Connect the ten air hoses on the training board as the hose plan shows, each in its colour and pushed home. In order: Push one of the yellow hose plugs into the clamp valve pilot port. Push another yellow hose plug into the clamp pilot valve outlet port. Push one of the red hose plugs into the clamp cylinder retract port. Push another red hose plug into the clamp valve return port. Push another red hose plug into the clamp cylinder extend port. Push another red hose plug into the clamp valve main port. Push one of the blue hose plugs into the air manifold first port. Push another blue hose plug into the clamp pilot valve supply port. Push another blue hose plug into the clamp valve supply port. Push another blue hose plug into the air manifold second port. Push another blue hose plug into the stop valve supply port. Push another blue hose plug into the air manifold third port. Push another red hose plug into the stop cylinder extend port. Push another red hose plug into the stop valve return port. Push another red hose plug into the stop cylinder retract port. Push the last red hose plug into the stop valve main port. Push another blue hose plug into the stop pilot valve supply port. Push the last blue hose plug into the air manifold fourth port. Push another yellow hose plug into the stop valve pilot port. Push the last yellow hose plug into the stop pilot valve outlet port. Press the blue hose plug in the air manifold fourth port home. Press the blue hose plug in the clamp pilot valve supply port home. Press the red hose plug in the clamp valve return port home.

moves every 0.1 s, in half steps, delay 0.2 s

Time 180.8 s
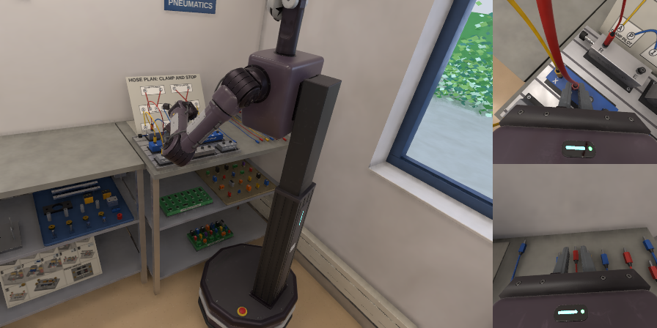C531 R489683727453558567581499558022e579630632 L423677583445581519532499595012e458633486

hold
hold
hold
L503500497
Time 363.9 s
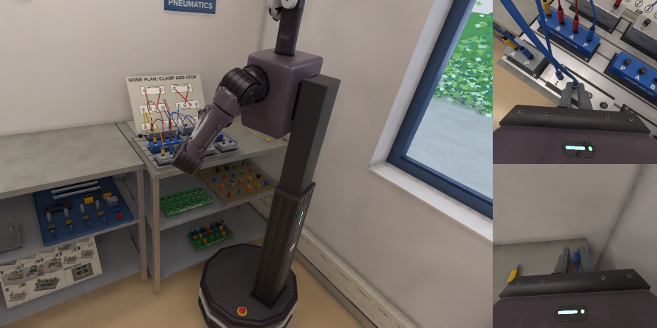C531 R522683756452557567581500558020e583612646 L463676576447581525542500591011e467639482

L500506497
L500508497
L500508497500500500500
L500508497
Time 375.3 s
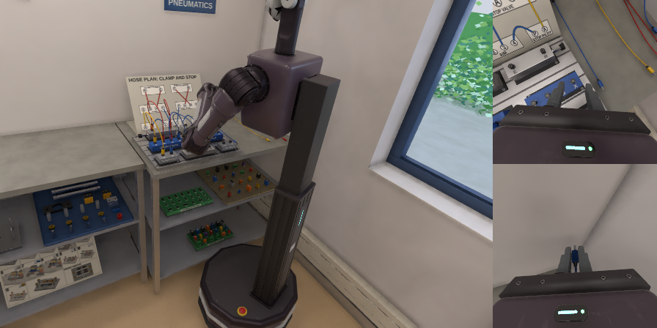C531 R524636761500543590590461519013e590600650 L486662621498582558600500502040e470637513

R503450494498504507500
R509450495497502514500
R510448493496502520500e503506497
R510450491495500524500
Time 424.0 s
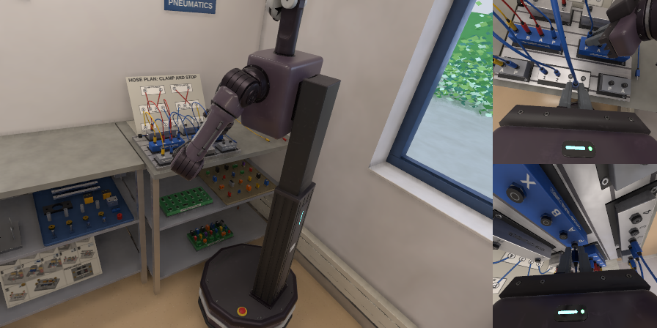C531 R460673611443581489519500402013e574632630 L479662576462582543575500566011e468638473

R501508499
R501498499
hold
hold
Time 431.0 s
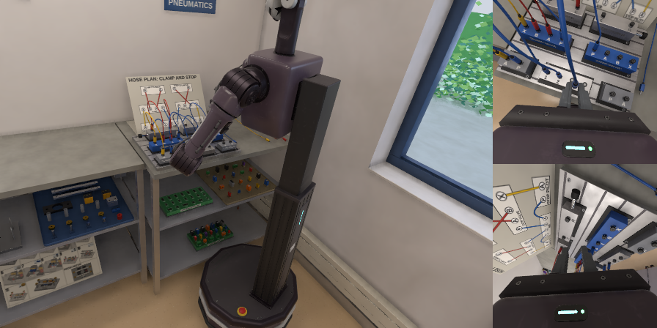C531 R473651641444579477577540449025e585610647 L476663579455582536562500578011e466638479

R502490541519472512500 L493504504501486499500
R502490541518472514500 L493504504501488501500
R502490541519472515500 L494504503501488501500
R504490540521472516500 L496506501500488500500
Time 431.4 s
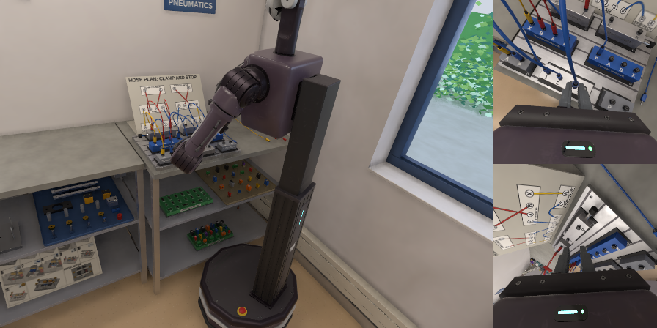C531 R474649651442577476581553474020e586606649 L474664580452582531554500584011e466638483

R505490541521474516500 L496510501500492500500
R505490544521476516500 L494512503500496500500
R504492543521474516500 L493516501500496500500
R502494541520474519500 L492518500
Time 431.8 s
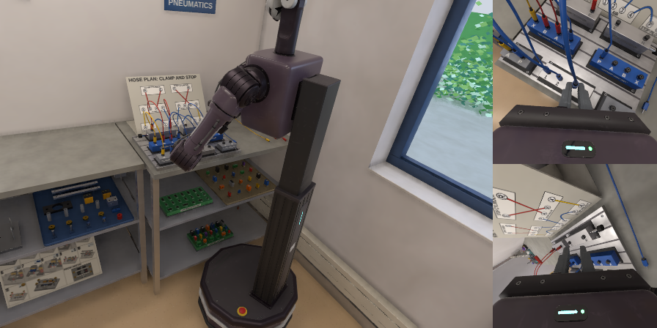C531 R475647661438574474576564500020e586603650 L473666581449582528548500588011e465638486

R501496543520476519500 L493516498500498500500
R502498544520478519500 L496512498500498500500
R504498543520478522500
R507500543522480524500 L500500497
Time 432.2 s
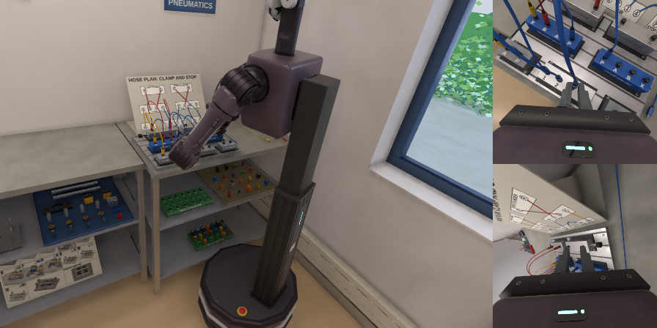C531 R476647671433569473565572524020e586601651 L471670582449582526546500589011e464637487

R508502541522482524500
R508504541522482524500
R507504546522484524500
R505508544522484526500
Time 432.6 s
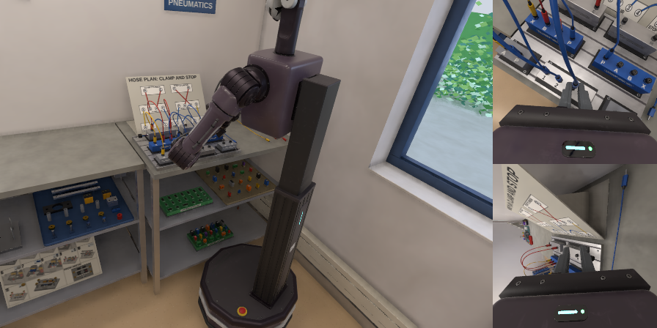C531 R478648681426561472546577545020e585600651 L471671582449582526545500589011e463637487

R507510546523488528500
R509512546523490528500
R508514547523494528500
R506520548523498528500
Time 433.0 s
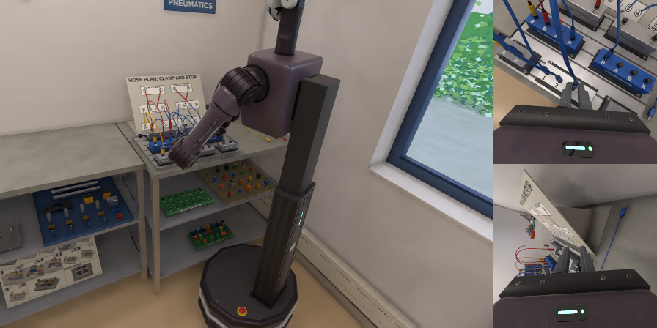C531 R480651692417550473525575562020e582601652 L471671582449582526545500589011e463637487

R511524550523504528500
R515524552523508528500
R521528546523514522500
R524528543523522519500
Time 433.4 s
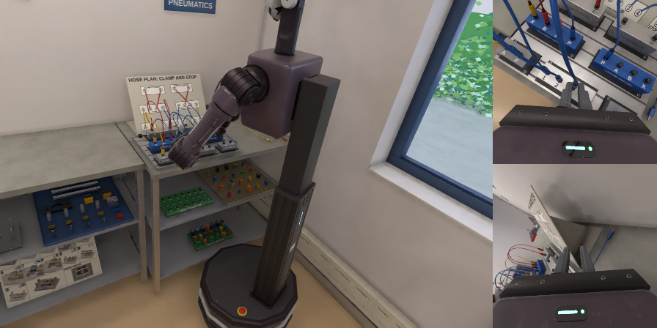C531 R482656704408535480509566574020e577603652 L471671582449582526545500589011e463637487

R531530542521528514500
R532528541521530508500
R534524540518532502500
R537522537516534496500 L500500497
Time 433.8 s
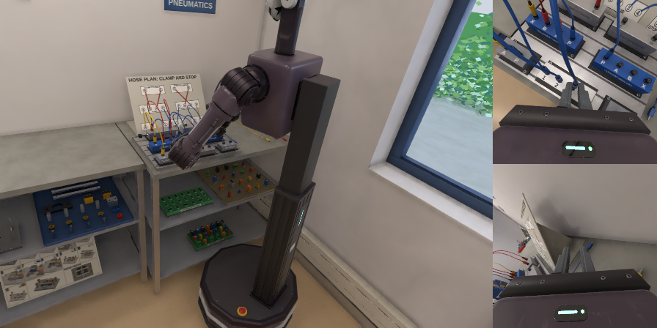C531 R487664714403525501515554583020e579610648 L471671582449582526545500589011e463637487

R540520534516534491500
R541520533513532488500e531528469
R544516530512532486500
R546514526511530482500
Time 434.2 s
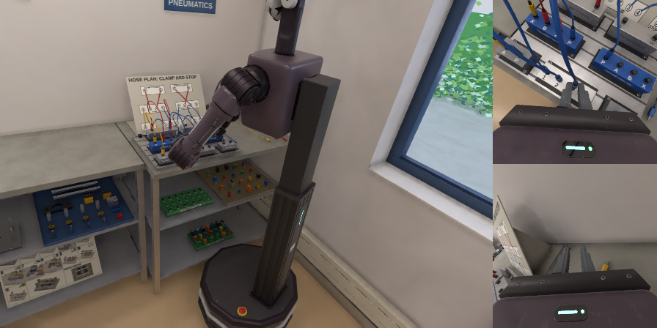C531 R495669723408527528537542583020e589617641 L471671582449582526545500589011e463637487

R544508525509528478500
R543506526508528476500
R541506524507528475500
R543504523505526473500
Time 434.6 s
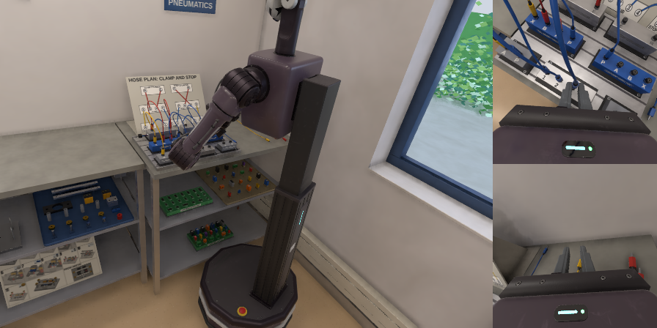C531 R504673729421537549560529574020e596620636 L471671582449582526545500589011e463637487

R540502523503524473500
R537502523501522472500
R536506521501522472500
R533512521500520473500
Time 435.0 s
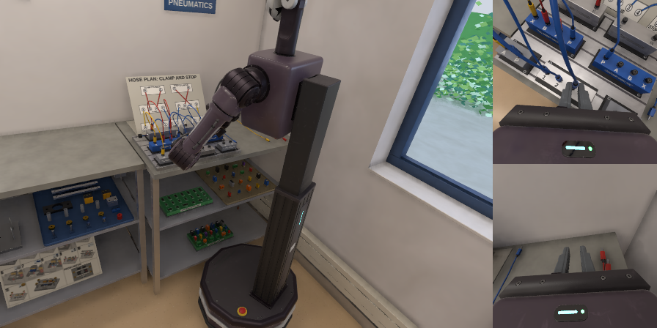C531 R513674735441549564578513561020e600617635 L471671582449582526545500589011e463637487

R526522531501510483500
R518534538
R511534533
R506526521500500500500
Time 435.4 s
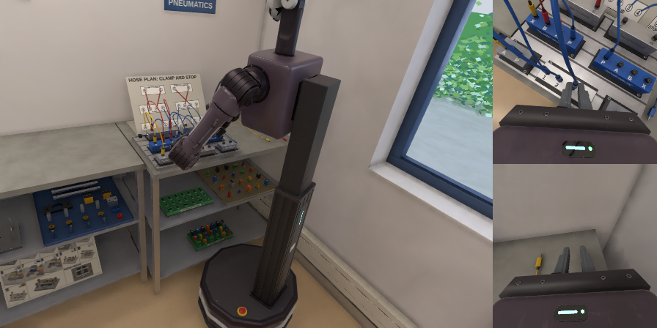C531 R520679742457557570585500553020e598616638 L471671582449582526545500589011e463637487

R504510510
hold
hold
hold
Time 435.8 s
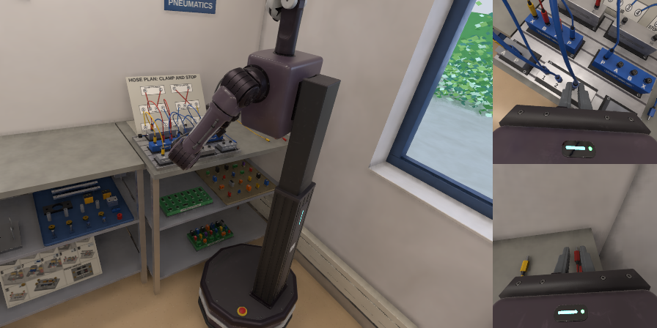C531 R521684747457557570585500553020e591618639 L471671582449582526545500589011e463637487

R500498497
hold
hold
hold
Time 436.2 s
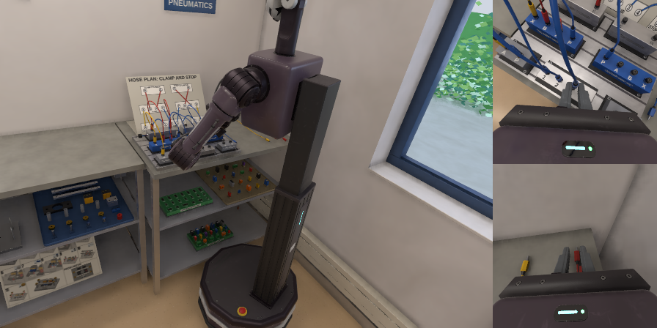C531 R521684747457557570585500553020e591618640 L471671582449582526545500589011e463637487

L500498497
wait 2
L500500497
L499504496
L499508493
L500510492
L500510492
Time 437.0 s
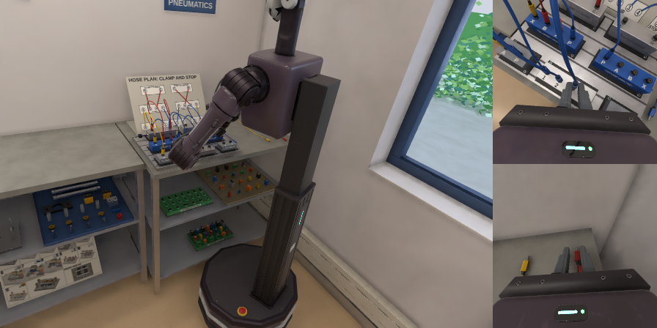C531 R521684747457557570585500553020e591618639 L471671582449582526545500589011e463637486

L502510496
L501510499
L501508499
L500506497
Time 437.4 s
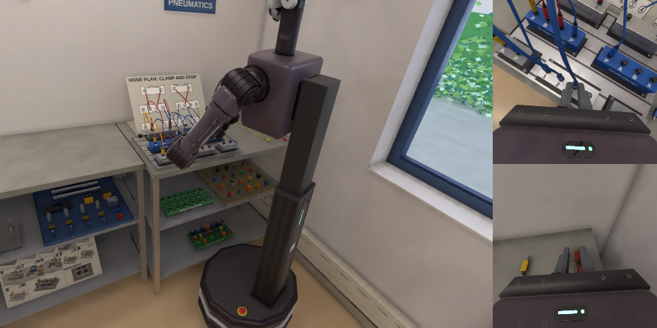C531 R521684746457557570585500553020e591618639 L471674581449582526545500589011e462636486

L500506497
L501504499
L501504499
L502506496
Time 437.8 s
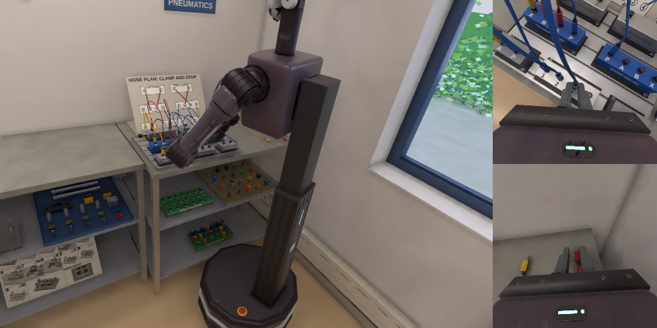C531 R521684747457557570585500553020e591618639 L471675581449582526545500589011e461636486

L502508496
L503508497
L503510497
L500510497
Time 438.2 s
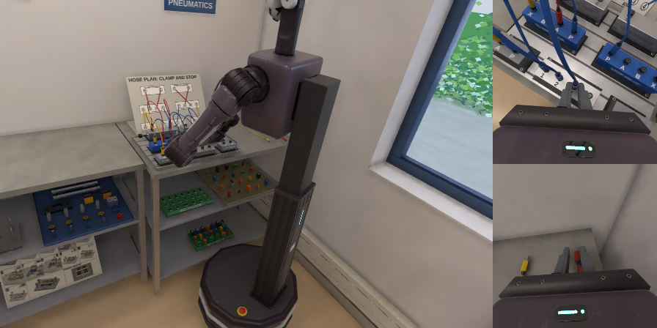C531 R521684747457557570585500553020e591618639 L471676581448581526545500589011e460635486

L500498497500500500500
L500498497
hold
hold
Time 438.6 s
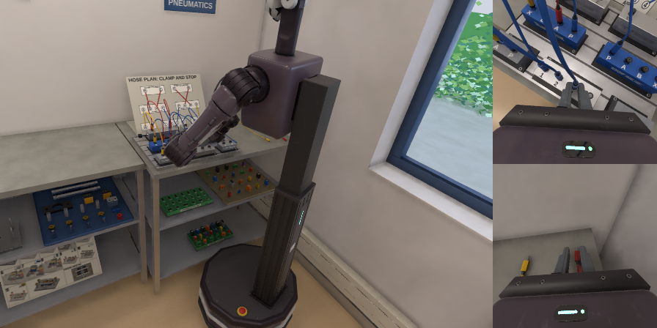C531 R521684746457557570585500553020e591618639 L471677581448581526545500589011e459635487

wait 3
L500500497501500499500
L502504496
L502508496
L502512496
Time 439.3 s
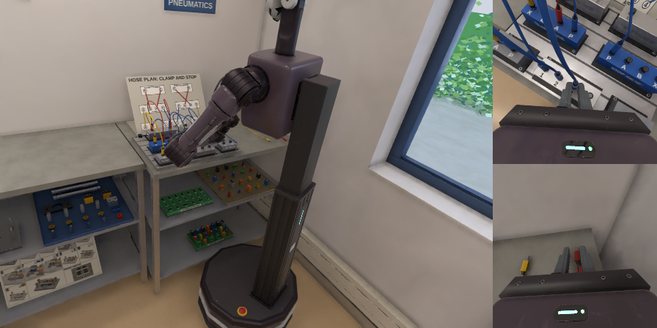C531 R521684747457557570585500553020e591618639 L471677581449582526545500589011e460635486

L502516496
L503518494
L502520496
L500516494
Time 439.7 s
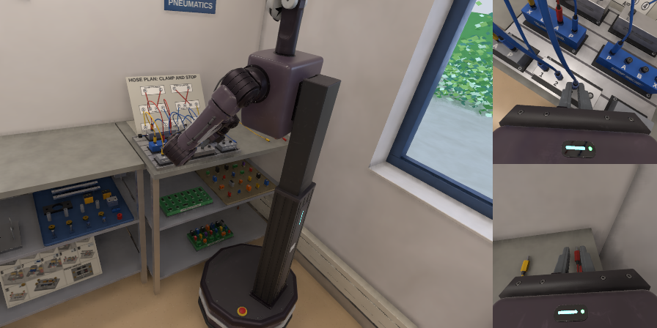C531 R521684746457557570585500553020e591618640 L471678581448581527545499589011e458634487

L500516494
L500520494
L502524496
L500500497499500499500
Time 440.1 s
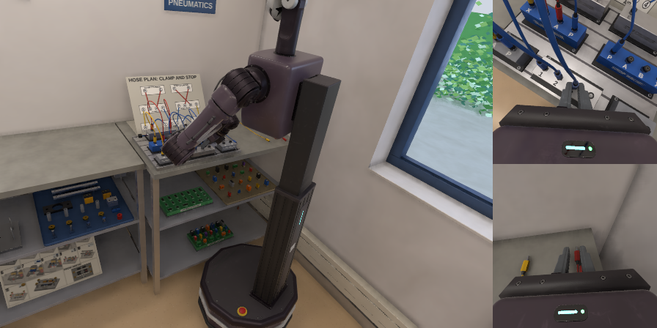C531 R521684746457557570585500553020e591618640 L471679581448581527545499589011e458633487

hold
hold
hold
hold
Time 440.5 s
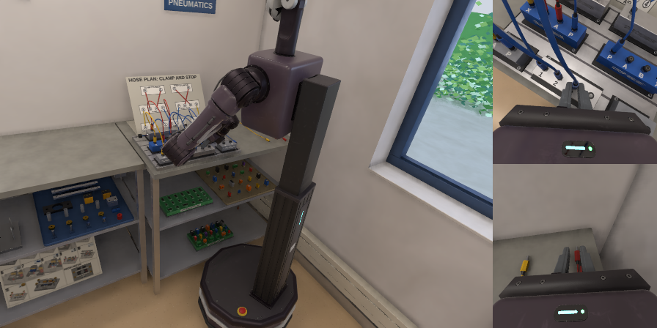C531 R520684747457557570585500553020e591618640 L471679581448581527545499589011e458634487

hold
L500500494499500499500
L500498494
hold
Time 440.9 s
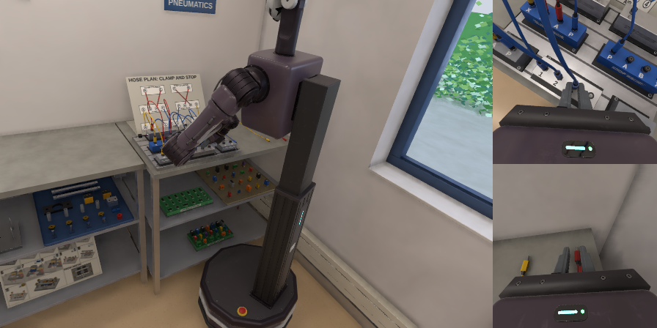C531 R521684747457557570585500553020e591618640 L471679581448581527545499589011e458634487

L502496496
L502494496
hold
L502498496
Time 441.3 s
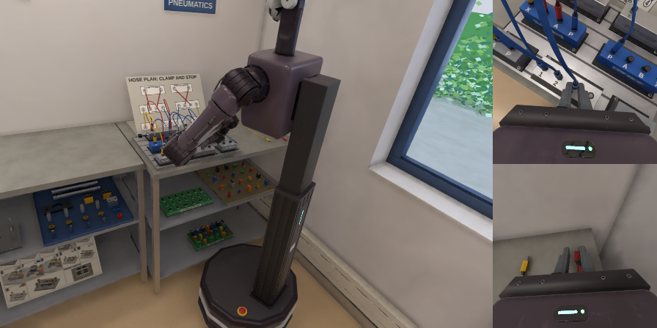C531 R521684747457557570585500553020e591618639 L471679581449582527545499589011e459634486

hold
hold
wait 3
L502498496500500500514
L502498496500500500511
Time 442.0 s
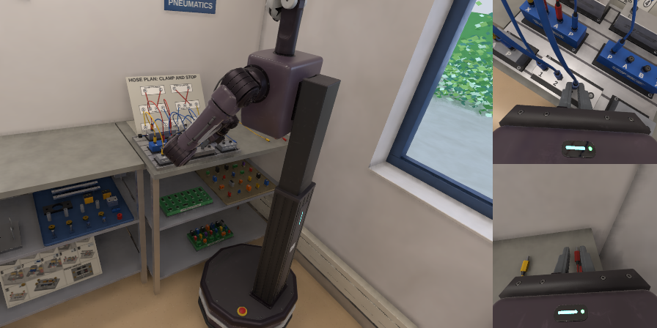C531 R521684747457557570585500553020e591618639 L471679581449582527545499589011e459634486

hold
hold
hold
hold
hold
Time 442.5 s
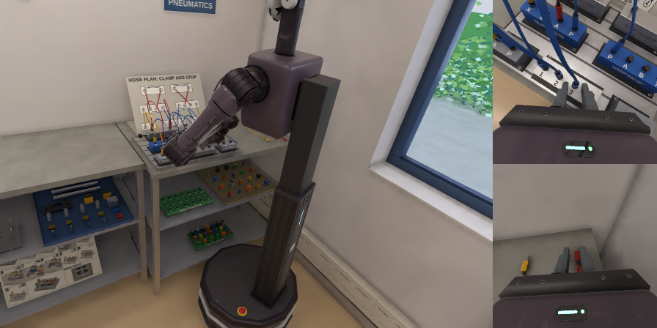C531 R521684746457557570585500553020e591618639 L471678581449582527545499589022e459634486

L504492496
L512480492
L520464490
L528452486
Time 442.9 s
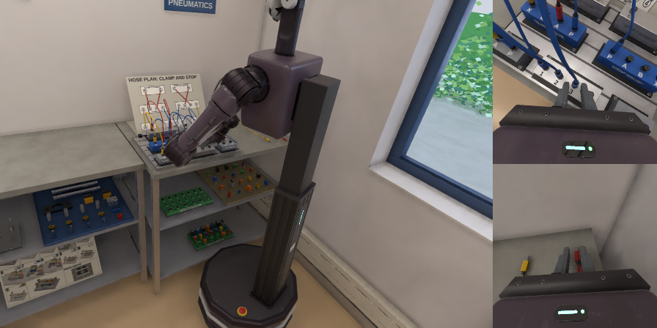C531 R521684747457557570585500553020e591618639 L472677581449582526545499589022e459635486

L531452496503508500500
L532456514506518500500
L530470530508526500500
R500498497500500500504 L528482542510530502518
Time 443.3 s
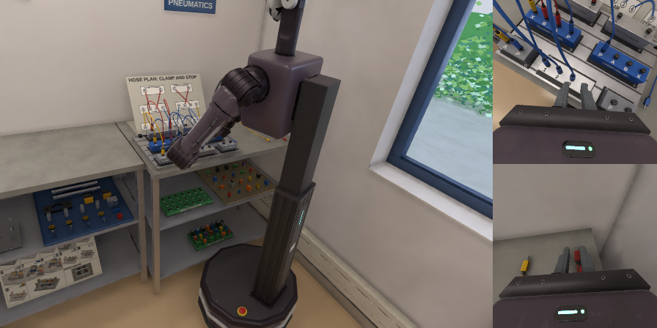C531 R521684746457557570585500553020e591618639 L478668580450581530549498587022e462637486

R499498499 L528488551510532502500
R500500500 L531492558510534502500
R500500503 L533490565508534503500
R498502504 L530488571505534506500
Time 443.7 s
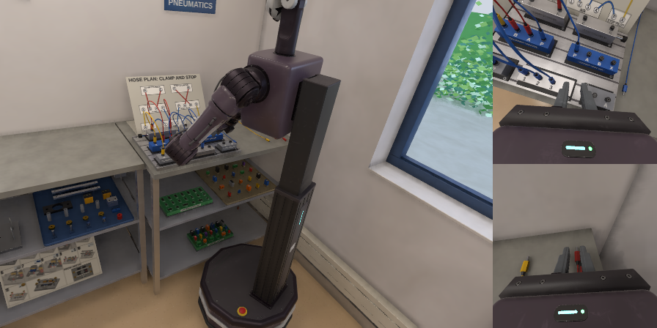C531 R520684747457557570585500553024e591618640 L484664590458578546568493573022e460635490

R498502504 L521488576500534506500
R500502503 L512490578495532507500
R500502500 L503496571493532504500
R500504500500502500503 L496500561491532502500e546520542
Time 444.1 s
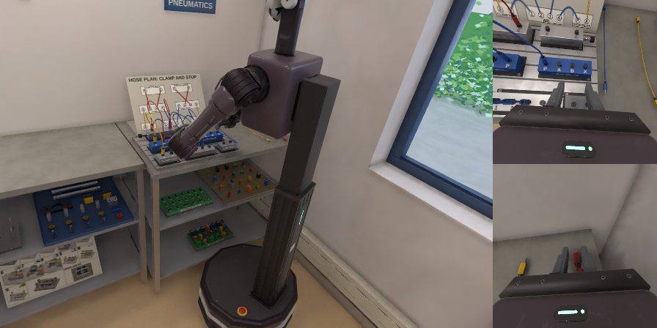C531 R520685748457557570585500553024e588619640 L489662607468576557584495553040e460635500

R499504499 L494502546490534501500
R499506499 L491502538492534500500e537508537
R500508497 L493504528493530498500
R500510497501500499503 L495504518496524498500
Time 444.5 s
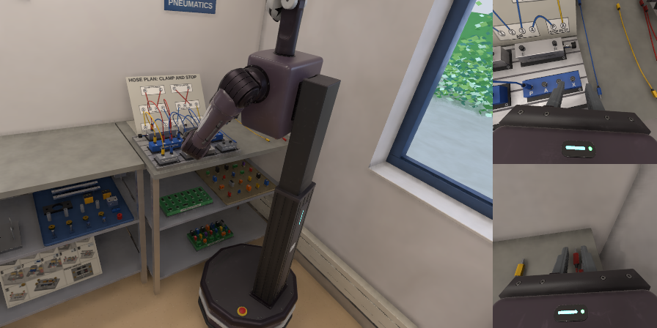C531 R520687749457558570585500552024e587619640 L488662620482580558595500530040e470639509

R502508496501500499494 L498502510496518498500
R503504494 L500500506499514499500
L503500503500508500500
R502498496500500500504 L500498500
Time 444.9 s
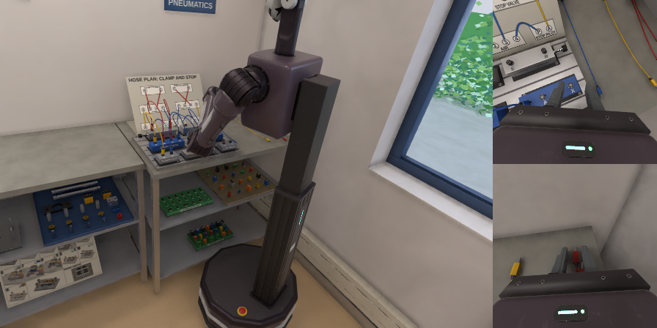C531 R520689749458557570585499552027e585620640 L487663625493582557599500513040e474639514

L500498497500500500500
hold
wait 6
R500498497501500501500
R500500497
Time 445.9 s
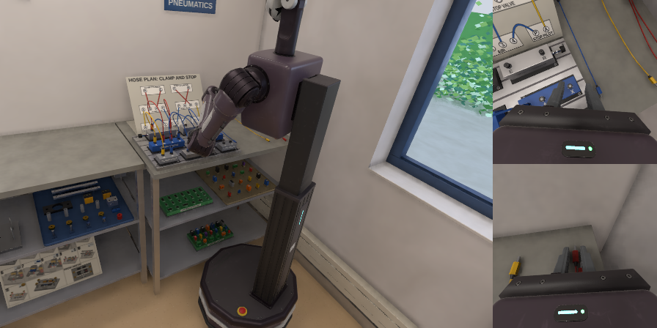C531 R520690749458558570585499552021e585620640 L487663625494582557599500511040e474639515

R500502497
hold
R502500496
R502500496
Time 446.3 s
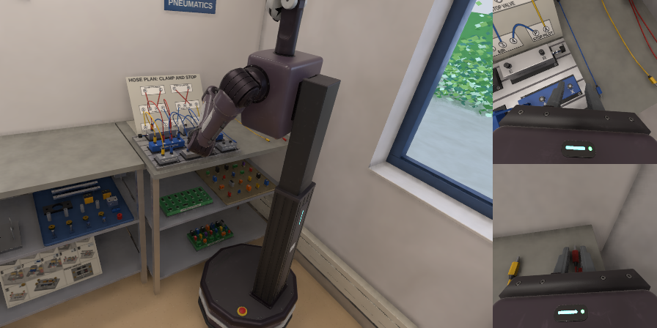C531 R520691749458557570585499552021e584621640 L487663625494582557599500511040e474639515

R502502496
hold
R500500494
R499500496500500500496
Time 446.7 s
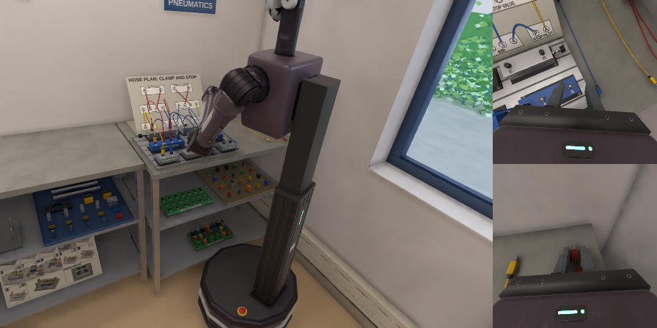C531 R520691749457557570585499552021e583621640 L487663625494582557599500511040e474639515

R502500496
hold
R502500496500500500506
R500498497
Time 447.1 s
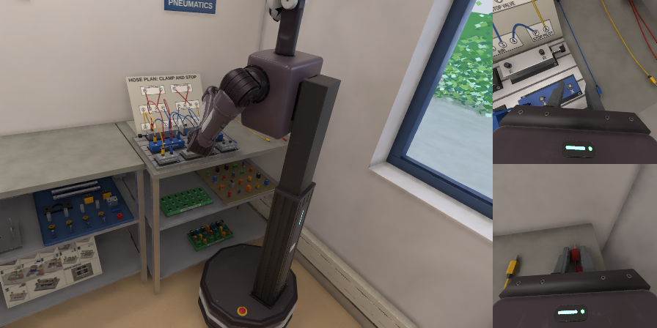C531 R520692749457557570585499552020e583621640 L487663625494582557599500511040e474639515

hold
hold
hold
hold
hold
R500498497500500500483
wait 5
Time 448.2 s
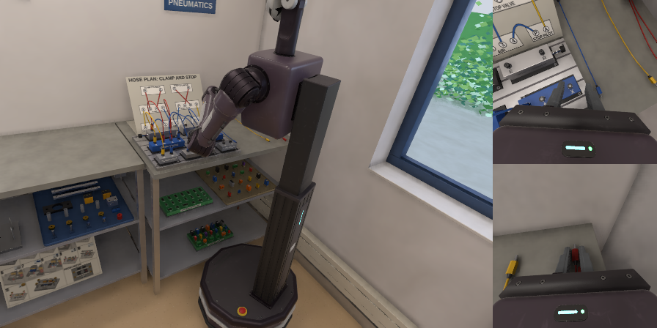C531 R520692749457557570585499552013e583621640 L487663625494582557599500511040e474639515

hold
hold
R502484496
R502468493500498500500
R500450492500498500500
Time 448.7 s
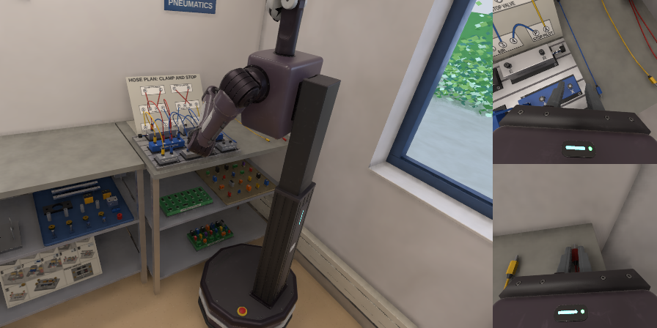C531 R520692749457557570585499552013e583621640 L487663625494582557599500511040e474639515

R500442492
R499438493500502500500
R496436496501504499500
R493430498502504496500
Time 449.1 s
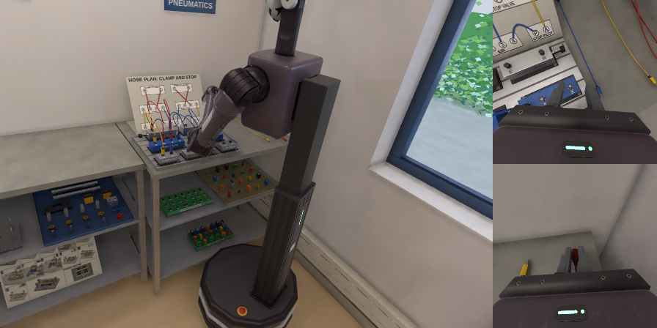C531 R520681748457557570585499553013e590618641 L487663625494582557599500511040e474639515

R492424500503506494500
R492420497503508494500e505484509
R490420495503510494500
R490420495503512492500
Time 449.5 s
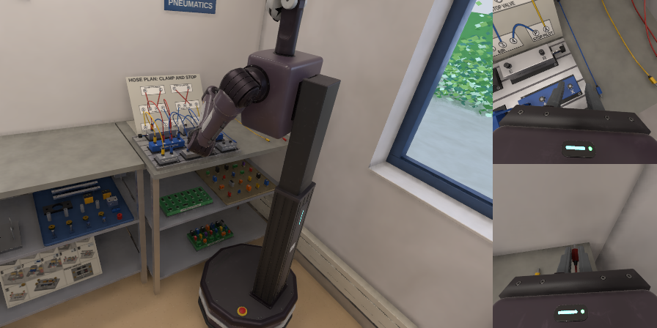C531 R518666748462557573587496549013e594612642 L487663625494582557599500511040e474639515

R489418497505512490500
R489420497503510492500
R490420495503510492500
R492424494503510494500
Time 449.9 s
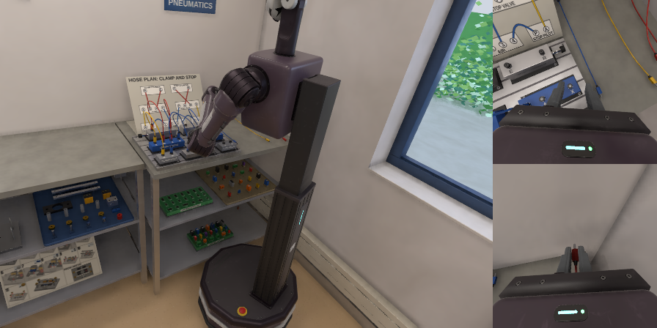C531 R515649748472558577590489541013e595608644 L487663625494582557599500511040e474639515

R493432493503508494500
R495438494502506496500e476502509
R494442497
R497448494500502503500
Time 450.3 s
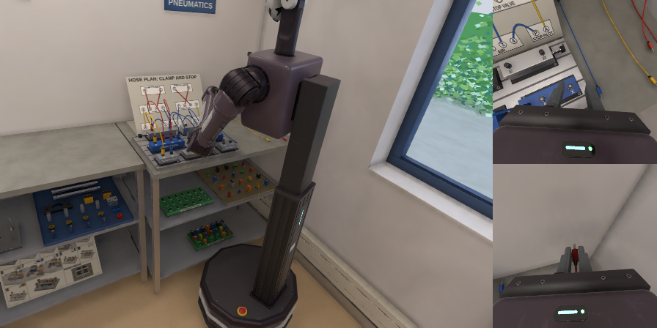C531 R513633748480557580592484535013e592605647 L487663625494582557599500511040e474639515

R500450492500500506500
R503450486500498511500
R507446480499496517500
R511448479498496521500e512504492
